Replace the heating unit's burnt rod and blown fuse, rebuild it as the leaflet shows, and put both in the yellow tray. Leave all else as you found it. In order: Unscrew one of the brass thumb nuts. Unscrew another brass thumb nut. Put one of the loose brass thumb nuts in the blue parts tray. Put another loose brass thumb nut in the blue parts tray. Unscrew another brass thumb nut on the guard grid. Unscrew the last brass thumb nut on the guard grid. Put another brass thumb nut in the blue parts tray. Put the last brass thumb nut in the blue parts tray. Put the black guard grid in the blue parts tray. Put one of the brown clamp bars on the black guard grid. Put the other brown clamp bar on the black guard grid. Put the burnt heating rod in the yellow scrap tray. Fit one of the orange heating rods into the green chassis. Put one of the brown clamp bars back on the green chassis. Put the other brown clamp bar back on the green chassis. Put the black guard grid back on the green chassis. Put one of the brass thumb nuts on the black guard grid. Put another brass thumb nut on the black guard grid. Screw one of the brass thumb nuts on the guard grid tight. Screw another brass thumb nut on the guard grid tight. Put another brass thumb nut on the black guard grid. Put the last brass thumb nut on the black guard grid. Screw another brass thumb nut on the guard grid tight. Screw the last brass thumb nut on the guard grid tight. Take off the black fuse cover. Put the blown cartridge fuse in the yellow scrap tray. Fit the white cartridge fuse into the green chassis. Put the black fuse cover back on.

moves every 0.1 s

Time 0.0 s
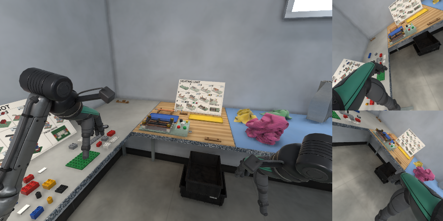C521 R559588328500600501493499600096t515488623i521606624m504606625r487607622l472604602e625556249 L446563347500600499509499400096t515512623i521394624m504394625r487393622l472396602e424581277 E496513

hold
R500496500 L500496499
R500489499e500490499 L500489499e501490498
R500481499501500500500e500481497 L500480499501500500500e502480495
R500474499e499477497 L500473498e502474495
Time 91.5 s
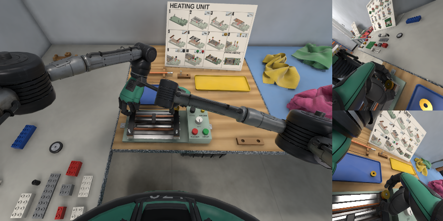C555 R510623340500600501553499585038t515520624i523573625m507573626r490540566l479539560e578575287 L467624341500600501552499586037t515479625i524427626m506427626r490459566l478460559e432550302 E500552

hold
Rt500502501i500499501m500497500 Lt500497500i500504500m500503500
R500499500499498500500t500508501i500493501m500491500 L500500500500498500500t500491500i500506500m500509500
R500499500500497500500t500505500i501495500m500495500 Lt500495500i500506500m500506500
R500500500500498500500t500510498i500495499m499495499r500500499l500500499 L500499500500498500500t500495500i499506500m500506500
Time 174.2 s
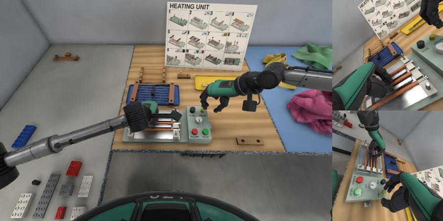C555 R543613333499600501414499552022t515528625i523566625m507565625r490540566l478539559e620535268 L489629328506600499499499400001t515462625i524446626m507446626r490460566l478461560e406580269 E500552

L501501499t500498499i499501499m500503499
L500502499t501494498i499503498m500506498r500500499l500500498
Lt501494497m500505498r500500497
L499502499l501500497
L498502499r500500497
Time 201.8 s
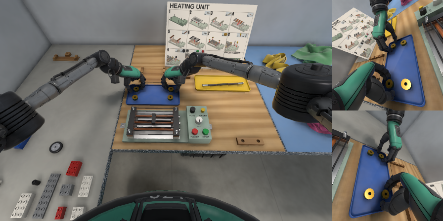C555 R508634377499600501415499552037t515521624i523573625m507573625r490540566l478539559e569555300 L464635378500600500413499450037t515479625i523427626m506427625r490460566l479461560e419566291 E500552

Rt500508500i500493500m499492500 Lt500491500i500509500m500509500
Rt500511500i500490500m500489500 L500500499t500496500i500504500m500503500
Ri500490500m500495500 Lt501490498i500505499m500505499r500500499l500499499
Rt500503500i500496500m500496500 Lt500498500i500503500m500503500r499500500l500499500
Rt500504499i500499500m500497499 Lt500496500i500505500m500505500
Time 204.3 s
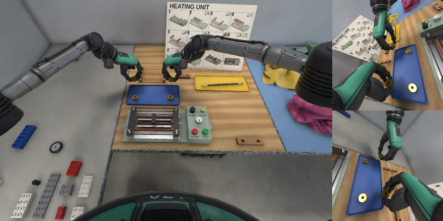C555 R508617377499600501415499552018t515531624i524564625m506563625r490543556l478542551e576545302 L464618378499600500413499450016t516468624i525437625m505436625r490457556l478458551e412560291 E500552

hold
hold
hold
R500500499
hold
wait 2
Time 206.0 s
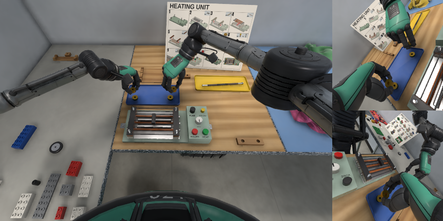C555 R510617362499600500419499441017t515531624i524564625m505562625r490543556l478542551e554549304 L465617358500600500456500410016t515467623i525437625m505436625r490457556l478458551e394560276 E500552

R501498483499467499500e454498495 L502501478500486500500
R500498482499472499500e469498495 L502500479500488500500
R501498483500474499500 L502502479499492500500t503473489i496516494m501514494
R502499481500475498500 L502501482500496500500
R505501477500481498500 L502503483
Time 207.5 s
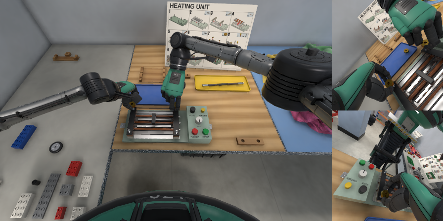C555 R511617342501600498472499404018t515531624i524563625m506562625r490543556l478542551e562549303 L467619341501600500473500404017t515468624i523437625m506436625r490457556l478458551e390562268 E500552

R499504500 L500502499
R499504500t502522492m500489495 L500503499
R499503500 L500504499
R500503500t502521492 L500504499
R500503499t502522492 L500503499
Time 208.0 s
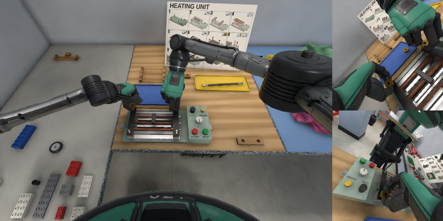C555 R511619342500600498473498404018t515530624i524563625m507563625r490543556l478542551e561551303 L467620341501600500474500403017t515468624i523437625m506436625r490457556l478458551e390563268 E500552

R500503499 L500503500
R500503500t502525491i497487495m499487494 L500504500
R500504500i497486495 L500504500
R500504500t503526490 L500504499
Rt503527490
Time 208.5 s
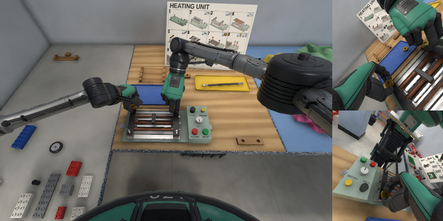C555 R511621342500600498473498404018t515530624i523563625m506562625r490543556l478542551e560552303 L467622341501600500474500403017t515468624i523437625m506436625r490457556l478458551e390563268 E500552

hold
Rt503528489m500487494 L500500499
hold
R499500500500501500500t503527489
R499500500500504500500 L500500499500504501500
R500500500500508500500 L500500500500508500500
R500501499500515500500 L499501500500515500500e494489500
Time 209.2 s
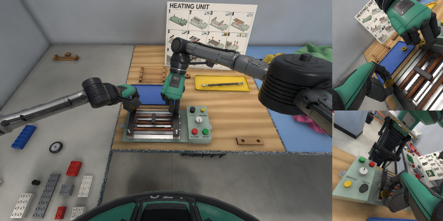C555 R511621342500600498467498405017t515530624i523563625m506562625r490543556l478542551e561552303 L466623341500600500469500405017t515468624i523437625m506436625r490457556l478458551e389563268 E500552

R500501500500522500500 L499501499500522500500
R500501500500528501500e531501494 L499501499499528500500e493478506
R500501500500533501500 L499501499499534500500e495471513
R500501500500536500500 L499501499499536500500e499474515
R500501500500537500500 L498501500500536500500
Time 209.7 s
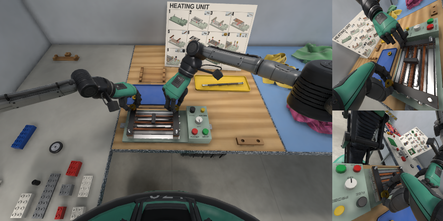C555 R511622342499600499423499436017t515530624i523563625m506562625r490543556l478542551e578553299 L466623341500600500424500435017t515468624i523437625m506436625r490457556l478458551e387551272 E500552

R500501500500537500500 L498501500500536500500
R500501500500538500500 L498501500500537500500
R500501500501541500500e533493484 L498501500499541500500e518506519
R500501500501544500500 L498501500499544500500
R500501500500542500500 L499501500499542500500
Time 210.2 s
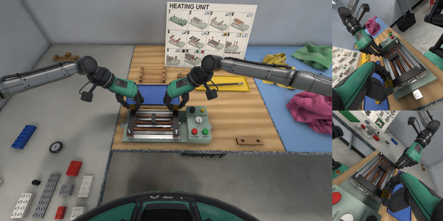C555 R512622341499600500400499505017t515530624i523563625m506562625r490543556l478542551e596551291 L466623341500600500400500503017t515468624i523436625m506436625r490457556l478458551e394553281 E500552

R500501500500538501500 L499501500499538500500
R500501500500535500500t504528489i498485495e511498492 L499501500500536500500
R500502500500536500500e507512490 L499501500500537500500
R500502500501538500500 L499501500500538501500
R500502499501541499500 L499501500500540501500e535496522
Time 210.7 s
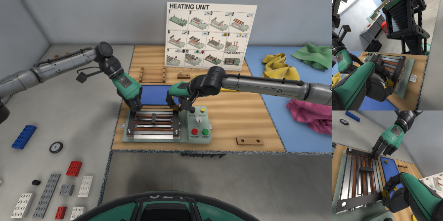C555 R511622340499600501427499568017t515530624i524562625m507562625r490543556l478542551e601552286 L466623342501600500426501568017t514468624i523437625m506436625r490457556l478458551e410555292 E500552

R499502500500546499500t504527490i497487495m499488495 L499501500500546501500
R499502500500551500500 L500501500500551501500
R500502500501553499500t505526490e470525508 L500501500500552501500
R500502501500553499500 L500501500500552501500i498514495
R499501501500553499500 L500501500500553501500e522490508
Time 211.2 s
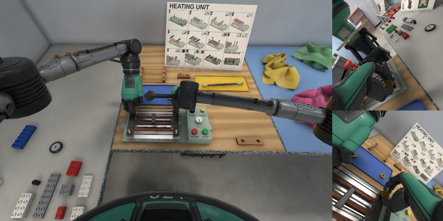C555 R510622340499600501511499599017t514530624i523562625m506561625r490543556l478542551e589565288 L466623342501600499510500599017t514469624i523437625m506436625r490457556l478458551e430552301 E500552

R499501500500547498500t505528489 L500501500500546501500
R499501500500527498500 L499501500500526501500
L499501500501509501500
R500501500
Re499497502 L499501500500500500500
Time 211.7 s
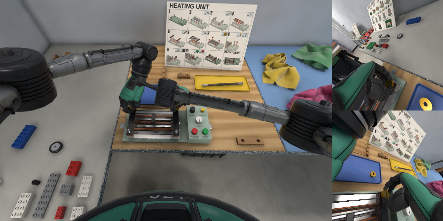C555 R510622340500600502552498585017t514530624i523562625m506562625r490543556l478542551e578570290 L467623342499600500552501586017t515469624i523437625m506437625r490457556l478458551e433549303 E500552

hold
hold
R500501500499500500500t504519494i499491497m500492497 L499501499501499500500t502480493i499509497m500509496
R500502500499499500500t501505499i500498499m500498499 L499501498502498499500t500495499i500502499m500502499
R500502500499497500500t500499500i500501500m500501500 L499501498501496499500t500501500i500499500m500499500
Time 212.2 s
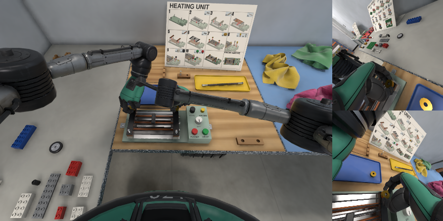C555 R510622340500600501551499586018t514529624i524563625m505562625r490543556l478542551e578569291 L467623342500600500551500586018t515470624i524437625m506437625r490457556l478458551e432549302 E500552

R500502500499492500500t500499500i499502500m500502500 L499501499500492500500t500501500i499498500m500498500
R500502500499474500500t500498500i499502500m500502500 L500501500501474500500t500500499i499497500m500497500
R500501500500455499500t500498500i500502500m500502500e537483492 L500500500501455500500t500500499i500497500m500497500
R500500499500447500500t500493500i500507501m500507500r500499502l500499501 L500500500500446500500t501506499i500493500m500493500r500501502l500501501
R501500499500445500500t500492500i501507501m501508500r500500504l500499503e538475489 L499500500500444500500t501508500r500504504l501502505e469505489
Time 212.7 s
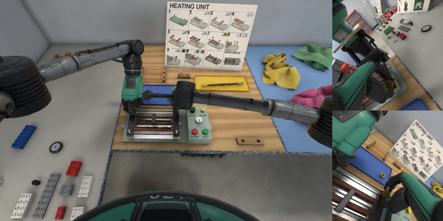C555 R510623340500600500496500600027t514525624i523567625m505566625r490543556l478541551e592563287 L467623341500600500495500600027t514474624i523433625m506432625r490457556l478458551e427552300 E500552

R501499499500445500500t500495500r500499505 L499500500501445500500t501506501i500495501r500501505l500501503
R501499499500447501500r500497505l501498506e521470499 L500499501501446500500t500502501m501498501r500501503l501502505
R501499500500454501500t501501500i500501500r500497504l501500503 L500499500500453499500r500499505l501501504
R501498502500461501500r500498503l500501503 L500499500500460498500e465501479
R501498502500464501500r500500502l500500502 L500499500501464499500
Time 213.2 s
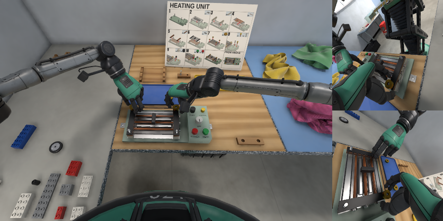C555 R511622339500600500419500559037t515521624i524572626m506573625r490540563l478540557e601549287 L466623341499600500419499558037t515480625i523427626m507427626r490459563l479461558e408554291 E500552

R501499502500465501500r500500502l500500502 L500499500501464500500r500500502l500500501
R501500501500465500500 L500499500501464499500l500500501
R500499500500464500500r500501502l501499501 L500499500501464499500r500501501e474495479
R499499500499462501500e480507511 L500499500500462499500r500501501
R500500500499460501500 L500499500500459500500
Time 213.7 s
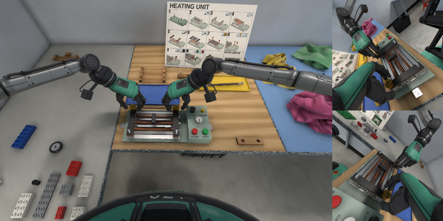C555 R512623340500600500400500495037t515521624i524573626m506573625r490540566l479539559e594550292 L466623341498600499400498494037t515480625i523428626m507427626r490460566l479461559e394552280 E500552

R500499500500458500500 L500499500501458500500
R500500500500459500500 L501499500501460499500
R500500500500462500500e463500516 L501499499501462499500e490503487
R500500500500463499500 L502499499501463500500e495517485
R500500500500459499500 L502499500501459500500e502531484
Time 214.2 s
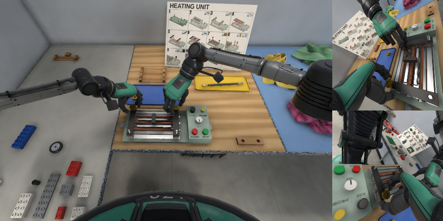C555 R512622341499600499430498429037t515521624i524573626m506573625r490540566l479539560e576552300 L466623341499600498431498428037t515480625i523428626m507427626r490460566l479461559e387552272 E500552

R500500500500454499500 L500499501501454500500e509535488
R500500500501450499500 L499498501501449500500
R500499501501447499500 L500498501501446501500
R501499501501445498500 L501499501501445501500
R501500501501445498500e468491500 L501500500500445501500
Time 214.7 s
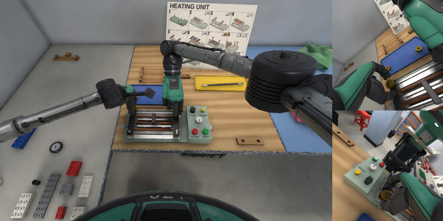C555 R511622342499600499517499401037t515521624i524573626m506573625r490540566l479539560e551550303 L466623341501600499518499402037t515479625i523428626m507427626r490460566l479461559e397570272 E500552

R501500501500461498500 L501500499500460501500
R501499501500483498500 L501499499500483502500
R501500500501496499500
hold
hold
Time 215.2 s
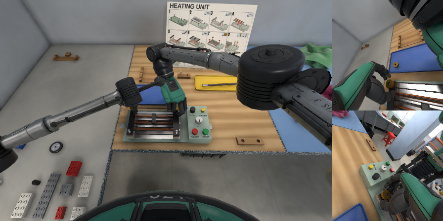C555 R510622342500600499550499414037t515521624i524573626m506573625r490540566l479539560e547548303 L466623341500600499552499414037t515479625i523428626m507427626r490460566l479461559e406575275 E500552

L500500500500500500500
hold
Rt500504500i500495500m500496500 Lt500495500i500505500m500505500
R500499500500501500500t500509500i500494500m500491500 L500500500500501500500t500494500i500506500m500506500
R500499500500502500500t500510500i500494500m500493500 L500500500500502500500i500506500m500506500
R500500500500502500500t500504500i500494500m500495500 L501500500500503500500t500495500i500506500m500506500
R500500500500502500500t500500499i500499500m500500499 Lt500495500
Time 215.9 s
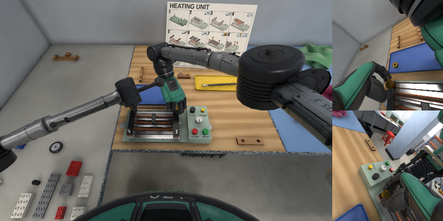C555 R510622342501600499548499412023t515528625i524566626m506565625r490540566l479539560e547548303 L467623341500600499549499413024t515474625i523435626m507434626r490460566l479461559e405575275 E500552

R500500499500503500500t501508497i499496498m500496498r500500498l500500499 L500499499500502500500t500498499i500502499m500501499
R500500499500509500500t501514496i499494498m500494498r500500497l500500497 L499499500500509500500t501490497i500505498m499504498r500500498l500500499
R500500499500528500500t501513497i499495498l501500497 L499500500500529500500t502481494i499509497m499508496r500500497l500500497e476483491
R500500499500547500500t501514496m500494498r500500497 L500499500500547500500t502474491i498512496m499511495l501500497
R500500499500554500500t502517495i499494498m499493497r500500497l501501497e539505500 L500499499500554499500t502471489i498514495m500511495r500500497
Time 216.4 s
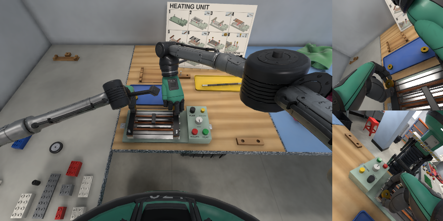C555 R511623342501600499510499400019t515529624i523563624m507564625r490540563l479539557e551550303 L467624341499600499511499401018t516471624i524437625m506438624r490460563l479461557e397569271 E500552

R500500500500554501500t502520494i499492498m499491497 L499500499500554499500r500500497l501499498
R500500500500549501500t502523492i499491497m499490496r500500497l500500498 L500499499500550499500t501472489i498516495m500512495l500500498e481471497
R500500500500545501500t502525490i498489496m500489495r500500497l500500498 L500499500500545499500r500500497l500500498
R500500500500542501500t503527489m500488494l500500498e546502488 L499500500500542499500t501473490l500500498
R500499499500540501500t503528489i498487496m499486494r500501497l500501498 L499500500500540499500t502475491i497514495m500511495r500500497l500499498
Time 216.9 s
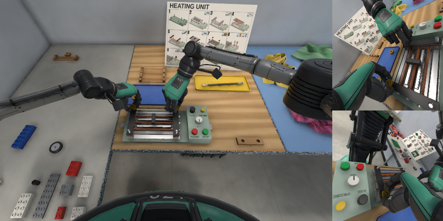C555 R512622342500600499433499426018t516531623i523563624m506564624r490540559l479540553e576552300 L466623341499600499434498425017t515470624i524437625m506438624r491460560l479460554e388556270 E500552

R500499500500540500500 L499500500500540499500t501480493i497511496m500509496r499499498l500499498
R500500500500543500500l500501499e538495483 L499500500500543500500t501483495i498509497m500507498l500499498
R500500500501546500500 L500500500500546500500t500485495r500499499
R500500500501544500500t502528489r499501499l500501499 L500500500499545499500t500486496r500499499l500499499
R500500501500539501500 L500500500499540499500
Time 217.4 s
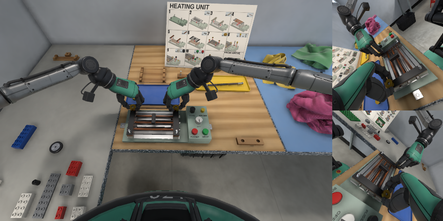C555 R512622341500600500400500505017t516531624i524562625m505563624r490541557l478541551e595549292 L466623342499600500400499503018t516470624i524436625m506437625r490459557l478459551e396558279 E500552

R500500501500536501500 L500500500499536500500t500484495i498511497m500508497r500499499
R500499500500535500500t502527490r500502499e511494494 L500500500500535500500i498510497r500499499
R500500500500535500500e508508491 L500500500500535500500t500488497i498508498m500506498
R500500500500536500500t502525490i498488496m501487495 L500500500500536501500r499499499
R500500501500538500500t501524491i498489496 L500500500500538501500t500487496m500506497e532491523
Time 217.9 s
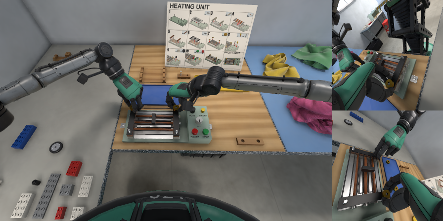C555 R512622340500600500424500565017t515531624i524562625m505564624r490543556l478542551e601550287 L467623342500600501424500565018t515471624i524437626m506438625r490458556l478458551e410558291 E500552

R500500501500544500500t501523492i498490497m500488495 L500501500500544501500i499509497
R500500501501551499500t501522492 L499500500500550501500t500485495i499509497
R500500501501555499500t501521492 L499500500500553500500t501483495i499510497m500507497e536490517
R500500501500556499500t501520493i499491497m500489496e464522512 L500500500500554500500t502479493i498511496m500509496
R500500501500556499500 L500499500500555501500
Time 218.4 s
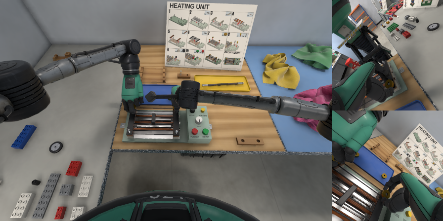C555 R510622340499600501508500600018t515530624i524562625m505563625r490543556l478542551e590562289 L467623342501600501507499600018t514471624i524438625m506438624r490457556l478458551e428553300 E500552

R500500501500550499500t501522492i498490497m500489495 L500499500500550501500t502478492i498511496m500510496e514486507
R500500500500530499500 L500499500500530500500t502476492i498512496
R501500500500511498500
Lt502480494i498510497m500508497
Lt502479493i497511496m499509496
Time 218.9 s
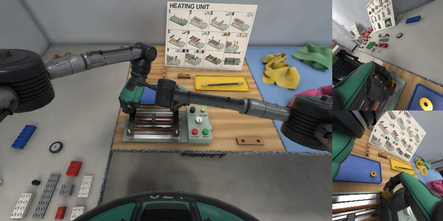C555 R510622340500600501553499585018t514530624i523562625m505563624r490543556l478542551e578568291 L467623341501600500552499585018t514471624i524438625m506438625r490457556l478458551e432549302 E500552

Rt502516495i499494498m500492497 Lt502484495i498508497m500507497
R501500500499499500500t500505499i500498499m500498499 L500499500500499501500t500495499i500502499m500502499
R501500500499498500500t500499500i500501500m500501500 L500499500500498500500t500501500i501500500m501499500
R501500499500496500500t500499500i500502500m500502500 L500500500500496500500t500501500i500499500m500499500
R501501499500490500500t500499500i500502500m500502500 L500500500500490500500t500502500i500498500m500498500
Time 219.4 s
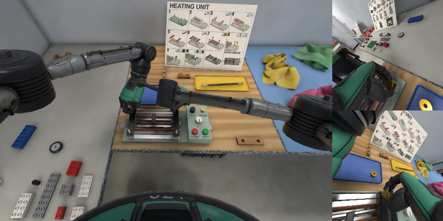C555 R510622340500600501548499587022t515528624i523564625m505565625r490543556l478542551e579568291 L467623342500600500547500588022t514473624i524436625m506436625r490457556l478458551e432550302 E500552

R501501500499472499500t500498500i500502500m500502500e524487497 L500500500500472500500t500502500i500498500m500498500
R500500500499454500500t500494500i500507500m500506500r500499502l500499501 L500500499500454500500t501506500i500493500m500494500r500501502l500501501
R500499499500446500500t500493499i500508500m500506500r500498504l500499504 L501500499500446500500t501506500i500492500m500492500r500501504l501502503e477505493
R500499499500445501500t500495500r500496505l501498506 L500500499500445500500i499494500r500502507l501502506
R500500498499445501500t500498500m501503500r500498506e529474492 L499500500501446499500l501502504
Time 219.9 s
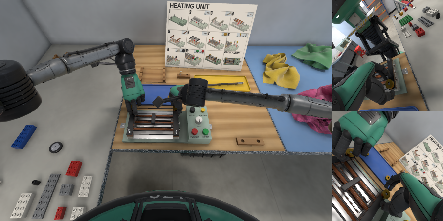C555 R511623340501600500464500593037t515520624i523572625m505572625r490540560l478540555e596559287 L467623342499600501462499593036t515479624i524428625m506427625r490459561l479460555e423552299 E500552

R500500499500447501500r500500504l500500502e519468500 L499500500501448499500r500500503l500500502
R500498500500455501500r500501503l500500502 L499499500500455499500r500500502l500500502
R500498501500463501500r500500502 L500499499500462499500r500500502
R500499501500466502500r500500502 L501499500500466499500r500500502e471499480
R500499501500466501500r500500502l500500501 L501500500500466499500r500500502l500500502
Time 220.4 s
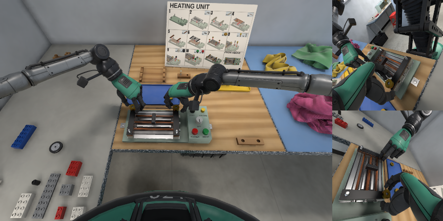C555 R512623340500600501409500542038t515520624i523572625m506573625r490540565l478539558e600546289 L466623342498600500408499540037t515480624i524428625m506427625r490459565l478461558e404554289 E500552

R500498501500466501500l500500501 L500500499501466499500
R499499500499465501500 L500500499501466499500
R499499500499463500500l501500501e481522505 L500499500500464499500e477492480
R499499500500460500500 L500500499500460500500l501500500
R500500499500458501500 L500500499501458500500
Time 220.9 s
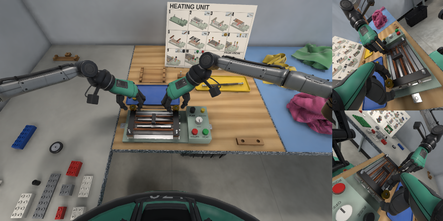C555 R512623341500600500402500481038t515520624i523572625m506573625r490541566l479539559e591553293 L466624342498600499402498479037t515480624i524428625m506427625r490459566l478461560e392551278 E500552

R500500500500460500500 L501500499501460500500
R499500500500462500500 L501499499500463499500e491502487
R499499501500462500500 L502499499500463499500e495516485
R500500500500459499500 L501500499500459500500e501530484
R500500500501455498500e451491513 L500500500501454501500e507535488
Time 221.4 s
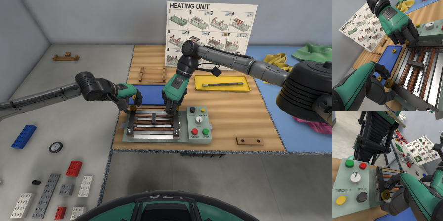C555 R511622341498600499449498414038t515520624i523572625m506573625r490541566l479539559e571554300 L467623341500600498449498414037t515480624i524428625m506427625r490459566l479461559e388556270 E500552

R500500501501451499500 L499500501501450501500
R501499501501447499500e448490507 L500499501501447501500
R501500501501445498500 L500500500500445501500
R501499502501445498500 L501500500500444501500
R501499501501459499500 L501500499500458501500
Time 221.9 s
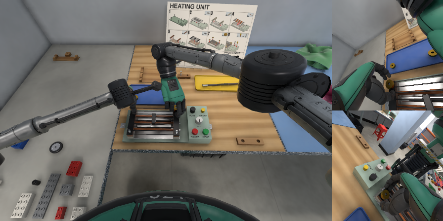C555 R510623341499600498542499409038t515520624i523572625m506573625r490541566l479539559e548550303 L467623341502600500543499410037t515480624i524428625m506427625r490459566l479461559e401573273 E500552

R501499501501481499500 L501500499500481502500
hold
L500500499
R500500501501500499500
hold
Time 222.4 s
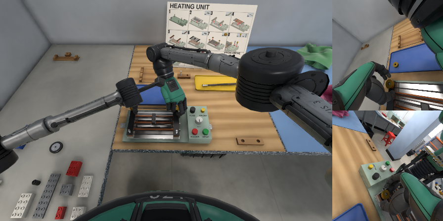C555 R510622342500600499550499413038t515520624i523572625m506573625r490541566l479539559e547549303 L467623341500600500551500414037t515480624i524428625m506427625r490459566l479461559e406575275 E500552

Rt500503500i500498500m500498500 Lt500497500i500503500m500503500
R500500500500501500500t500508500i500493500m500492500 L500500500500501500500t500491500i500508500m500508500
R500500500500502500500t500501500i500500501m500500501 L500500500500502500500t500498500i500501500m500500501
R500500500500502500500t501509498i500497499m500497499r500500499l500500499 L500501499500502500500t501490498i500504499m500504499r500500499l500500499
R500500500500502500500t500501500i500498500m500498500r500499500l500499500 L500500499500502500500t502480494i499509497m500509496r500500497l500500497
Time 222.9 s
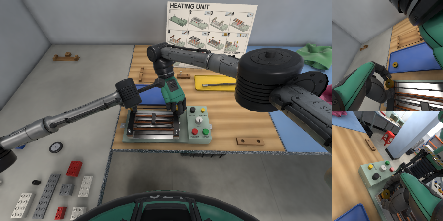C555 R510623342501600499548499412027t515527623i523569625m506569625r490541566l479539559e546550303 L467624341500600500549500413025t515472624i524433625m506432625r490459565l479461559e405575275 E500552

R500500500500502500500t500503500i500495500m500495500 L500500500500502500500t503470489i498516495m499515494
R500500499500508500500t500496501i500497501l500500501 L499499501500507500500t503473490r500500497l501500497
R500500500500527500500i500496500m500496500e509501501 L499499501500527500500t503473490m499510497r500500497l501499498
R500500500500545500500t501508499i500497499m500497499r500501499l500500499 L499499501500546500500m500509497l501499498
R500500501500554500500t502522494i499491497m499492497r500500497l500500497 L499499501500554499500r500500497l500500498e464469485
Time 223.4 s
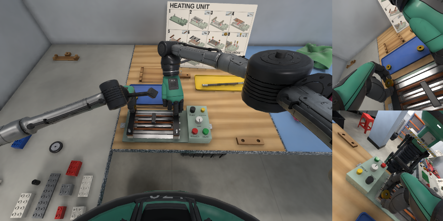C555 R511622342501600499512499401023t515526624i524564625m506564625r490540566l479539560e551550303 L467623341499600499513499401018t516469623i523436624m505437623r490460561l479460555e397570271 E500552

R500500501500554501500t503531489i498487495m499487494l501500497 L499499501500554499500l500500498
R501499500500550501500i498486495r500500497l501501497e551504494 L500499500500550499500i499513496r500499497l500500498
R500499499500546501500t504528489i497484495m500488495r500500497l501501497 L501499500500546499500e489476502
R500499499500543501500r500500497 L500499500500543499500t502474489r500499498l500499498
R500498499500541501500t506528489r500500497l500500498 L500499500500540499500
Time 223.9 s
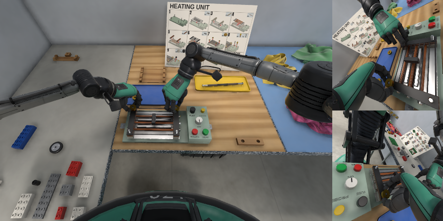C555 R512623341500600499423500436017t513530624i523563625m506561624r490540561l479540555e576553300 L466624341498600499424498435017t515469623i524435624m506437624r490459557l478459552e388556270 E500552

R500499499500540501500t505525490i498487495m499491496r500500497l500500498e541499485 L500500500500539499500
R500499499501542501500t505519494i499490497m500494498l500500498 L501500500500542499500r500499499l500499499
R501499500501545500500r500501498l500501498 L501499500500546499500
R501499500500545500500t505521493i498489496m500493497 L502499500500546499500
R501499499500541501500t505519494i498489496r500501499l500501499e524485489 L502499499500542500500
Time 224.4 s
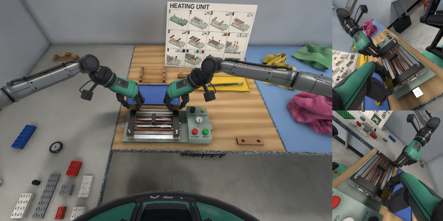C555 R512623341500600499401500511018t514530624i524563625m506562624r490541558l479541552e595551291 L466624342499600500400499509017t515468623i524435624m506437624r490458556l478458551e396558279 E500552

R501499499501537501500t504518494m499493497r499501499l500501499 L501499498500538500500
R500499498501535500500t505520493e512497492 L501499498499536500500
R500499498500536500500t505522492i498487496m500492497r500501499e509513489 L501499498499536501500
R500499498500537500500t505525491i498486495m500490496r500502499 L501499498500537501500
R500500498501539500500i498485495 L501499498500540501500e533491523
